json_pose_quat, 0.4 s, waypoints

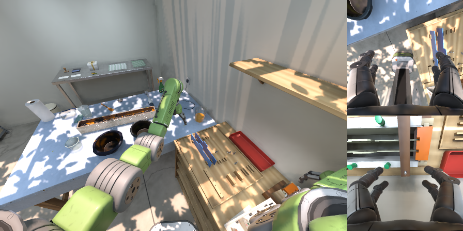R 243 -721 172, 0 1 -100, 93 36 0, 89, tips 18 -55 147, 18 50 147, -18 49 147, -18 -49 147. L 635 -38 293, 0 0 -100, 0 -100 0, 126, tips 18 74 147, 18 -74 147, -18 -74 147, -18 74 147. Base. Camera 117 -9 837, 73 -4 -69, -6 -100 0
{"right": {"position": [0.243, -0.721, 0.172], "rotation": [0.003, -0.567, -0.823, -0.001], "gripper": 0.089, "thumb": [0.018, -0.055, 0.147], "index": [0.018, 0.050, 0.147], "middle": [-0.018, 0.049, 0.147], "ring": [-0.018, -0.049, 0.147]}, "left": {"position": [0.635, -0.038, 0.293], "rotation": [0.001, -1.000, 0.000, 0.001], "gripper": 0.126, "thumb": [0.018, 0.074, 0.147], "index": [0.018, -0.074, 0.147], "middle": [-0.018, -0.074, 0.147], "ring": [-0.018, 0.074, 0.147]}, "base": [0.000, 0.000, 0.000]}

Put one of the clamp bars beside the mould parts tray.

{"right": {"gripper": 0.060, "thumb": [0.018, -0.041, 0.147], "index": [0.018, 0.032, 0.147], "middle": [-0.018, 0.030, 0.147], "ring": [-0.018, -0.030, 0.147]}, "left": {"rotation": [0.000, -1.000, 0.000, 0.000]}}
